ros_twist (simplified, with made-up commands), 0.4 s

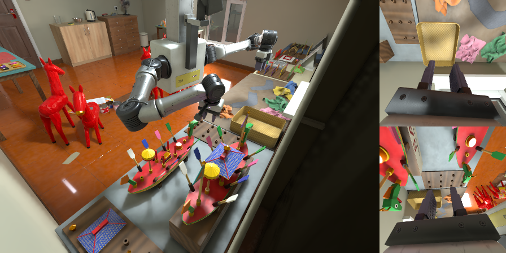R 454 -214 1090, -16 22 -96, -92 -38 6, 33. L 380 331 1170, 0 0 -100, 0 100 0, 34. Base. Camera 860 -758 1552, -55 57 -62, 69 72 4

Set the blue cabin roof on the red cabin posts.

right_twist: {linear: {x: -0.051, y: -0.158, z: 0.030}, angular: {x: 0.05, y: -0.09, z: 0.70}}
right_gripper: {position: 0.033}
left_twist: {linear: {x: 0.000, y: 0.000, z: 0.000}, angular: {x: 0.00, y: 0.00, z: 0.00}}
left_gripper: {position: 0.034}
cmd_vel: {linear: {x: 0.000, y: 0.000}, angular: {z: 0.000}}
